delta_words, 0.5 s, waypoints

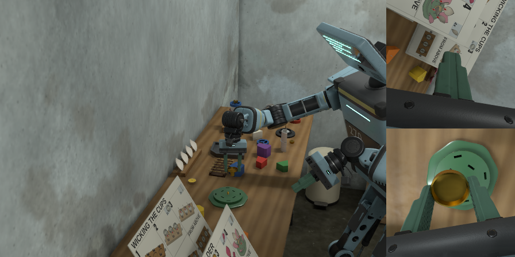R 141 931 1693, -2 98 -20, -100 -1 1, 44. L 303 755 1240, -82 57 -10, -56 -82 -8, 0. Base. Camera 1096, -1 40 92, 100 2 0

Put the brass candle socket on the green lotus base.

R left 14 down 70 away 34 tipaway 10 ccw 1 tipright 1 close 10 L right 0 B500500500
